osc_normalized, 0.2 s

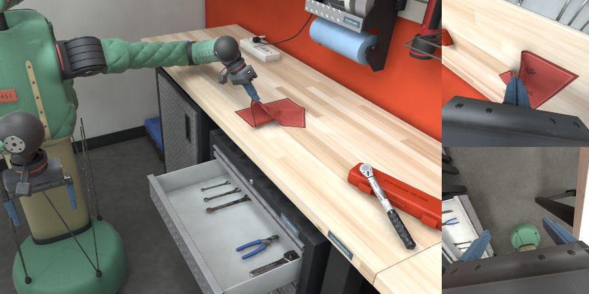R 781 3 505, 0 0 -100, 0 -100 0, 110. L 443 758 464, 38 39 -84, -90 -4 -43, 2. Camera 1556 49 1139, -74 38 -56, 45 89 1

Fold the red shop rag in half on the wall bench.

[0.000, 0.006, 0.000, 0.000, 0.000, 0.000, -1.00, -0.001, 0.003, -0.002, 0.000, 0.000, 0.000, 0.99]
